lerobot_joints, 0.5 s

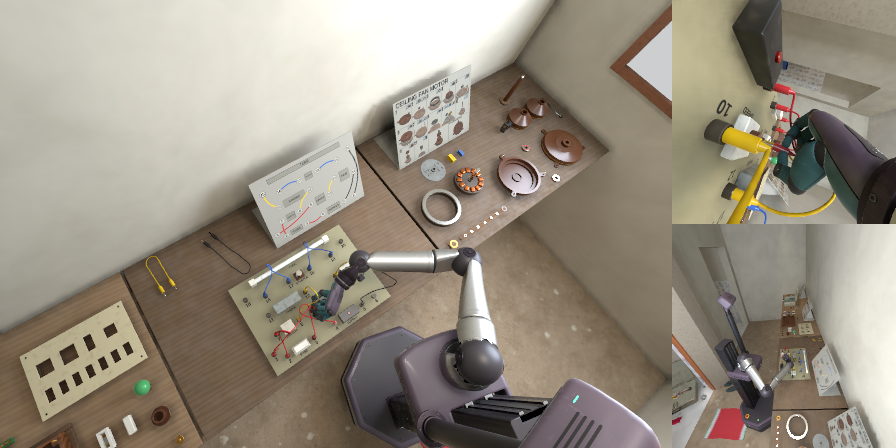R joints 31 112 80 99 -47 50 -152, 371 358 73, 15 88 -45, -98 17 0, 0, tips 18 35 106, 19 56 108, 7 45 63, -10 44 56, -22 42 51. Torso joints 731. Base. Camera 162 458 1323, 35 -21 -91, -32 -94 9
{"j1.pos": 30.9, "j2.pos": 112.4, "j3.pos": 80.4, "j4.pos": 99.0, "j5.pos": -46.9, "j6.pos": 50.2, "j7.pos": -151.6, "grip.pos": 0, "thumb_x.pos": 18.2, "thumb_y.pos": 35.1, "thumb_z.pos": 106.2, "index_x.pos": 18.6, "index_y.pos": 55.8, "index_z.pos": 108.1, "middle_x.pos": 6.8, "middle_y.pos": 45.0, "middle_z.pos": 62.9, "ring_x.pos": -10.4, "ring_y.pos": 43.6, "ring_z.pos": 55.8, "little_x.pos": -21.9, "little_y.pos": 42.3, "little_z.pos": 50.8, "t1.pos": 731.0, "forward.pos": 0.0, "left.pos": 0.0, "turn_left.pos": 0.0}

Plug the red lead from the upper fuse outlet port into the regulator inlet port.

{"j1.pos": 29.9, "j2.pos": 111.9, "j3.pos": 79.4, "j4.pos": 98.0, "j5.pos": -45.6, "j6.pos": 49.3, "j7.pos": -153.2, "grip.pos": 0, "thumb_x.pos": 19.1, "thumb_y.pos": 41.2, "thumb_z.pos": 103.1, "index_x.pos": 19.7, "index_y.pos": 49.8, "index_z.pos": 105.0, "middle_x.pos": 6.8, "middle_y.pos": 45.0, "middle_z.pos": 62.8, "ring_x.pos": -10.2, "ring_y.pos": 43.3, "ring_z.pos": 55.8, "little_x.pos": -21.5, "little_y.pos": 42.3, "little_z.pos": 50.9, "t1.pos": 730.7, "forward.pos": 0.0, "left.pos": 0.0, "turn_left.pos": 0.0}
